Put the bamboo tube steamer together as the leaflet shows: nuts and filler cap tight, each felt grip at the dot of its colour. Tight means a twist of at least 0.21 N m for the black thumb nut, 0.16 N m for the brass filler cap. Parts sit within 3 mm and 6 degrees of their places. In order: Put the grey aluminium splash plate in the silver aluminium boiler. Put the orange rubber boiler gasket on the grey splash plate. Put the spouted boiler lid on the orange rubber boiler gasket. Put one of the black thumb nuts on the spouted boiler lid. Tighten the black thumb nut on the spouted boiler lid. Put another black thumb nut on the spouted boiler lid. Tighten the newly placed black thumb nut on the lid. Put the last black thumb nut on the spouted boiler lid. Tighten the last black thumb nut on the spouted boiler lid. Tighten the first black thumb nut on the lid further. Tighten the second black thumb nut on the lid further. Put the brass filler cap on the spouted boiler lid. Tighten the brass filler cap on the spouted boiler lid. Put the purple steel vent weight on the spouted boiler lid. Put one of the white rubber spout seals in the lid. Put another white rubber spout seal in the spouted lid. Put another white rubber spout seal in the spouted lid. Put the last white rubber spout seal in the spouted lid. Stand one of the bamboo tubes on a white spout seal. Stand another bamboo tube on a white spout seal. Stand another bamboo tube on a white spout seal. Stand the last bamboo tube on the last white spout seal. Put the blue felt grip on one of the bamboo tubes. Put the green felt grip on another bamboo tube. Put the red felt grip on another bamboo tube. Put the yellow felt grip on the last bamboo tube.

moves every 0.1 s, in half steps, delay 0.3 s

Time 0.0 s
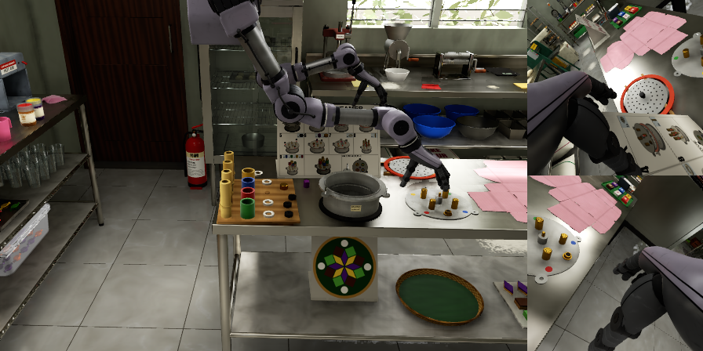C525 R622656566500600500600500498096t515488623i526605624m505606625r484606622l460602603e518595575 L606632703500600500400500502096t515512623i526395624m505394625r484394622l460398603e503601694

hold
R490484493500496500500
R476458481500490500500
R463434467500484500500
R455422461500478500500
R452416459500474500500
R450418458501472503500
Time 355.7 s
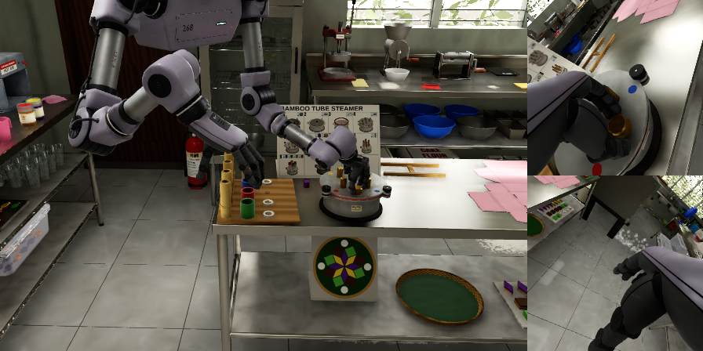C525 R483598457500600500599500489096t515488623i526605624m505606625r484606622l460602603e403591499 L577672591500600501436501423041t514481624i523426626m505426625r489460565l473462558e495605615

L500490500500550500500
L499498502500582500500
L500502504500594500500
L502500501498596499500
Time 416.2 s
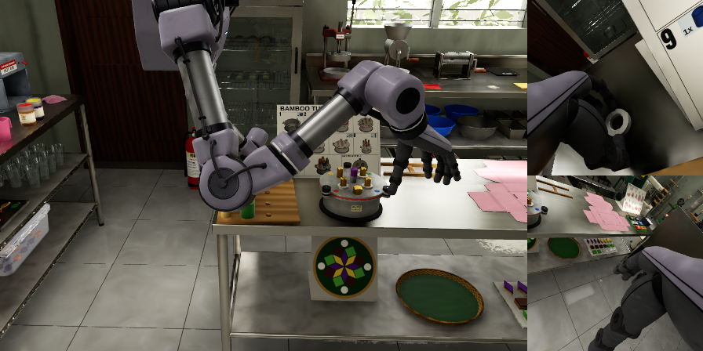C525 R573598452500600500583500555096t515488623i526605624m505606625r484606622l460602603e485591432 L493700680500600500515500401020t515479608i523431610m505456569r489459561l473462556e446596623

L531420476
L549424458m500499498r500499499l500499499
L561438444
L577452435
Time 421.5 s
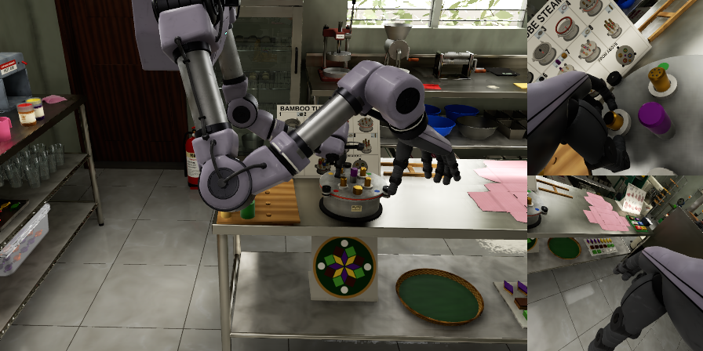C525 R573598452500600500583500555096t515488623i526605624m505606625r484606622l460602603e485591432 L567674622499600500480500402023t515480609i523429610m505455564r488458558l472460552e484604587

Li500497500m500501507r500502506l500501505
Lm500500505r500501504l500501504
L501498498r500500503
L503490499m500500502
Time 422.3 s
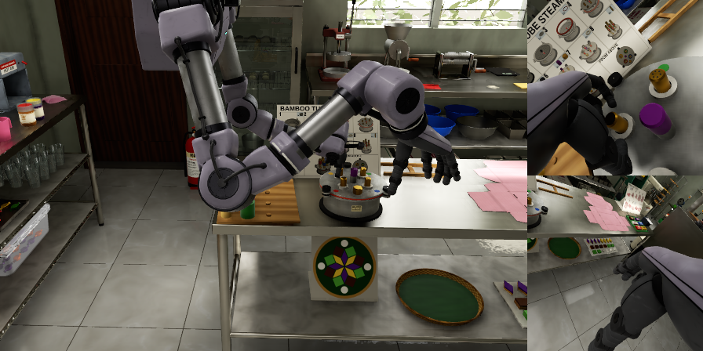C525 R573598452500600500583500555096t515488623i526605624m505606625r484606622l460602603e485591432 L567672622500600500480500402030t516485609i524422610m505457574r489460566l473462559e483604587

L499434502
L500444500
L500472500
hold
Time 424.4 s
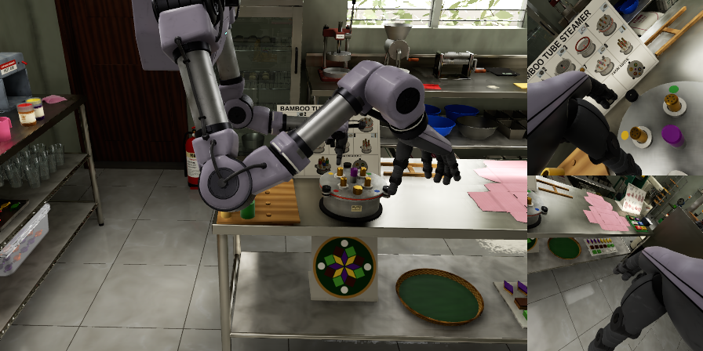C525 R573598452500600500583500555096t515488623i526605624m505606625r484606622l460602603e485591432 L566656623499600500480500402096t515512623i526398625m505401626r489460566l473462559e480605587

B499494513
B498485530
B497476547
B496469560
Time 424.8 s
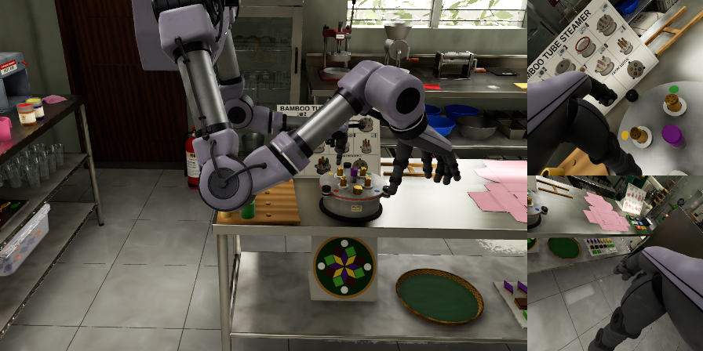C525 R574598452500600500583500556096t515488623i526605624m505606625r484606622l460602603e486591432 L566656623499600500481500402096t515512623i526397625m505394625r489460566l473462559e479605587

B496466567
B496465570
B496467565
L502500501 B497472555
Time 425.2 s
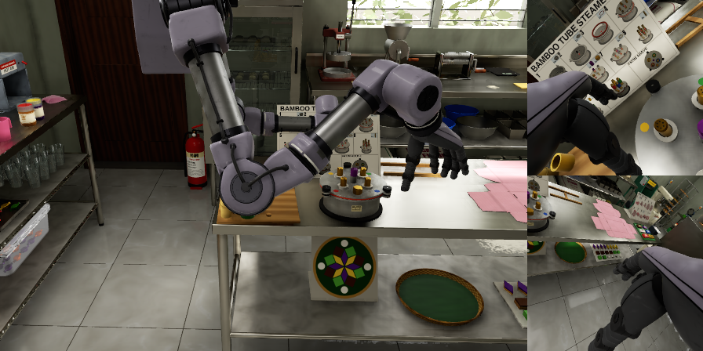C525 R582598459500600500574500567096t515488623i526605624m505606625r484606622l460602603e500591427 L550656628499600499495499400096t515512623i526397625m505394625r489460566l473462559e469605579

B498479543
B499488524
hold
hold
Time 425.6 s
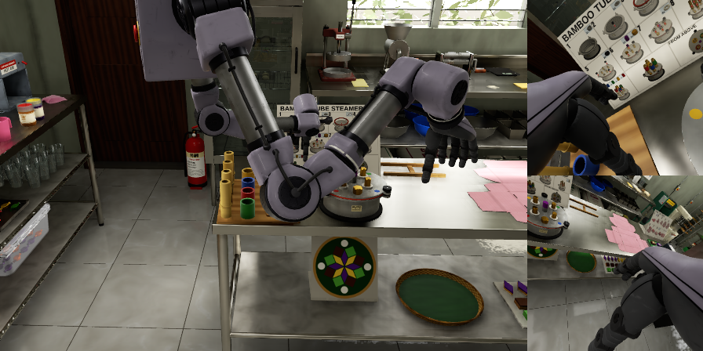C525 R591598469500600500563500578096t515488623i526605624m505606625r484606622l460602603e513591424 L532656630500600499511499401096t515512623i526397625m505394625r489460566l473462559e461605570

hold
hold
hold
L488502496500516500500t500495501i500501500m500501500
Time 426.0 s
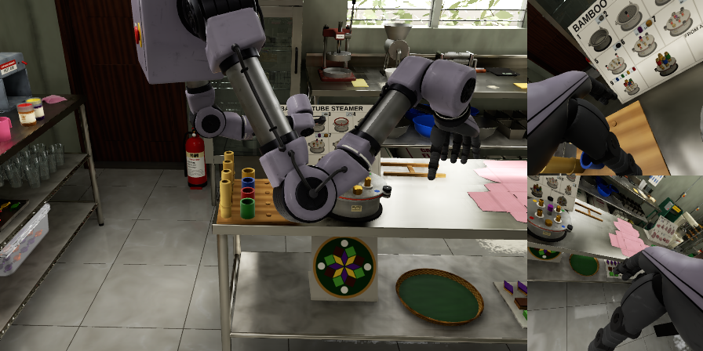C525 R593598472500600500559500581096t515488623i526605624m505606625r484606622l460602603e517591423 L528656630500600499515500401096t515512623i526397625m505394625r489460566l473462559e459605567

L474502493500532500500t500491501i500504500m500505500
L466504491500538500500t500489501i499507500m500508500
L471500491500538500500t500489500i499507499m500511500
L475498491500538500500t500489500m500511500
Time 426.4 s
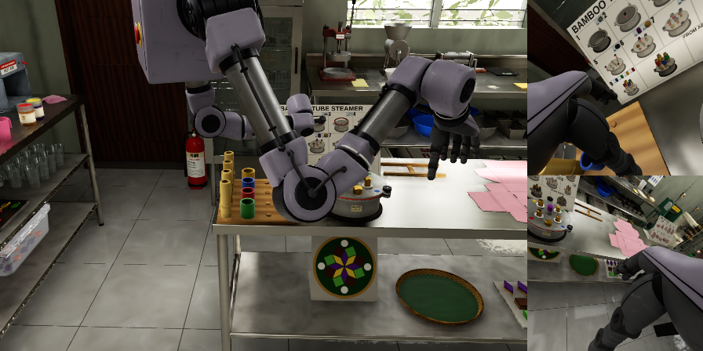C525 R593598472500600500559500580096t515488623i526605624m505606625r484606622l460602603e517591423 L527656630499600500508500400096t515509624i525399626m505394625r489460566l473462559e454606567

L474500493500540500500t500489500i500505499m500511500
L474502493501540498500i499507500m500511500
L476500494499538497500t500493500i499510500m500511500
L479500493498538499500t500495500i499510500m500505500
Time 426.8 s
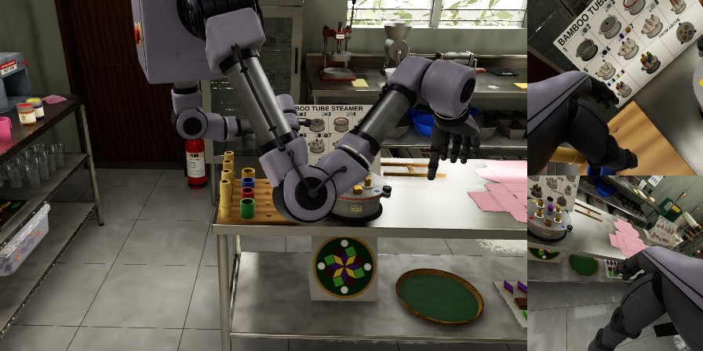C525 R593598472500600500559500581096t515488623i526605624m505606625r484606622l460602603e517591423 L520656628499600500480500402073t515495624i525408626m505407625r489460566l473462559e442606566

L479500493500538500500i500504500m500505500
L479500493500538500500t499500500m500501500
L477500492500538500500t500496500i500502500m500504500r500500499l500500499
L478500495500538500500t499500500i500502500m500501500r500500501l500501500
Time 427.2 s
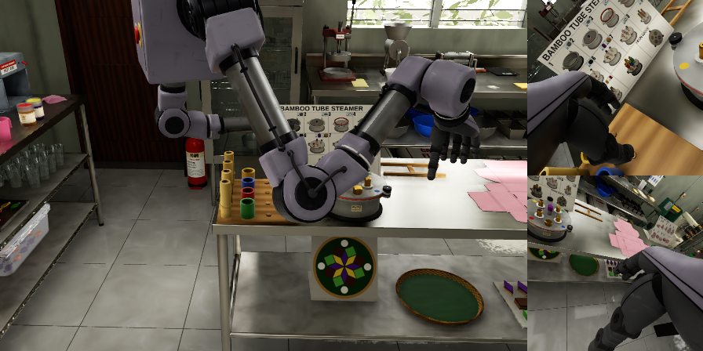C525 R593598472500600500559500581096t515488623i526605624m505606625r484606622l460602603e517591423 L516657627499600500454500411054t515487624i524419626m505418625r489460566l473462559e430604568

L479502493498538499500t500498500m500502500r500501500
L476500494498540499500t500501500m500500499r500500501l500500501
L476500494500538500500m500500499
L478500495500538500500m500499500
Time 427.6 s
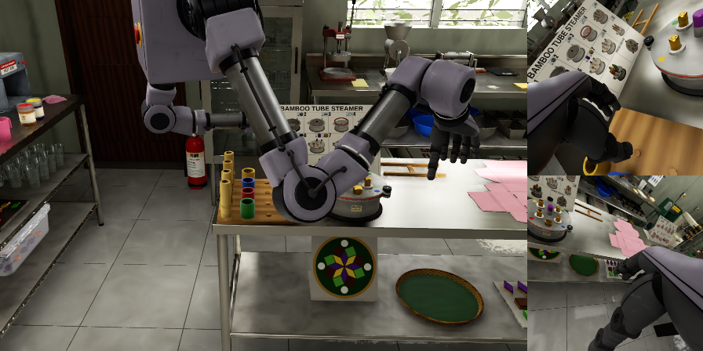C525 R593598472500600500559500581096t515488623i526605624m505606625r484606622l460602603e517591423 L511657625499600501431500428049t515485624i523421626m505421625r489460566l473463559e419601573

L480502494498538499500
L480502496498538499500m500500501
L480502496500538500500
L480500494500538500500
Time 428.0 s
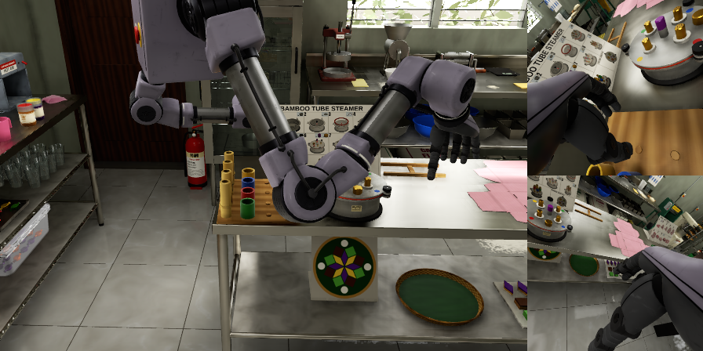C525 R593598472500600500559500581096t515488623i526605624m505606625r484606622l460602603e517591423 L506657624499600501413500450050t515486624i523421626m505420625r489460567l473462560e410596581

L480500494498538499500
L480500494498538499500
L482500495500538500500
L482500495499538502500
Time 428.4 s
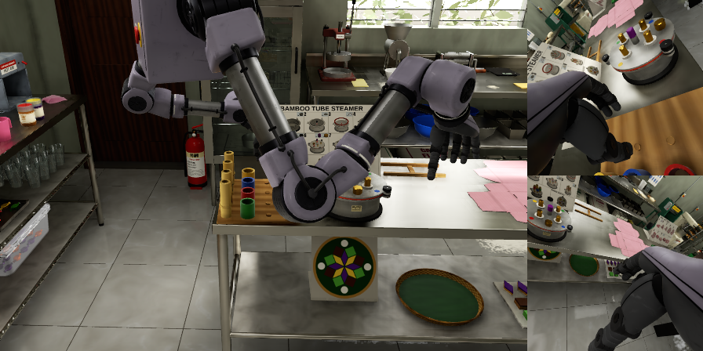C525 R593598472500600500559500581096t515488623i526605624m505606625r484606622l460602603e517591423 L503657623499600501404500473050t515486624i523421626m505421626r489460567l473462560e405592588

L480500494497538501500
L480500496498538499500
L480500496498538499500
L480500496500538500500
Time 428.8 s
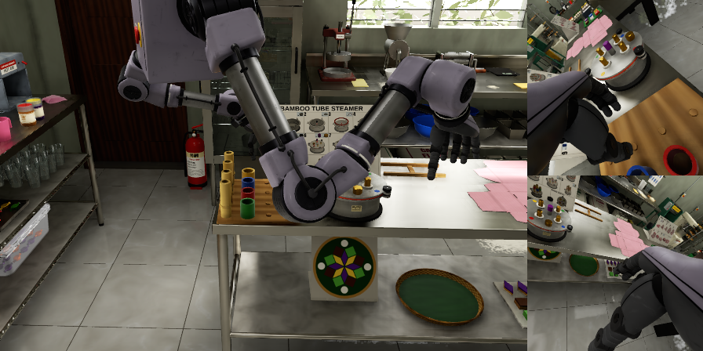C525 R593598472500600500559500581096t515488623i526605624m505606625r484606622l460602603e517591423 L499657621500600501400500500050t515486624i523421626m505421626r489460567l473462560e401585598

L480500494499540502500
L479502493499540502500
L480500494500540500500
L482500495498538499500
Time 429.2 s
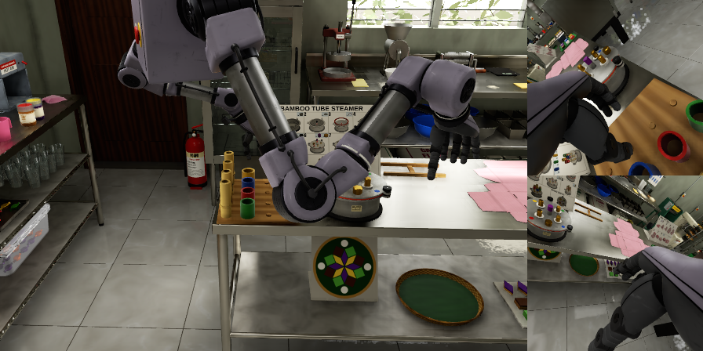C525 R593598472500600500559500581096t515488623i526605624m505606625r484606622l460602603e517591423 L494657620500600501405500531050t515486624i523421626m505421626r489460567l473462560e400576609

L482500495497538501500
L480500496499538502500
L480500496500538500500
L479500493500538500500
